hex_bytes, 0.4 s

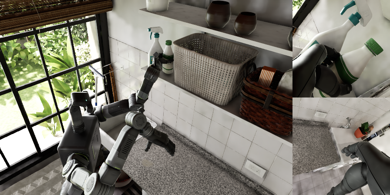R 64 804 714, 0 100 0, 100 0 -2, 96, tips 15 -12 123, 21 106 124, 4 106 125, -13 107 122, -28 104 102. L 132 579 1236, 81 8 58, 58 5 -82, 61, tips 14 -11 124, 20 -87 127, 4 -87 126, -13 -87 122, -27 -88 110. Camera 1412, 0 58 82, 100 0 0

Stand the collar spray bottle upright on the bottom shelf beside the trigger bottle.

8008008008008008000008008008008008008008008008008008008008008008007AB80487B800800800849800800800800800800800800800800800800800800800
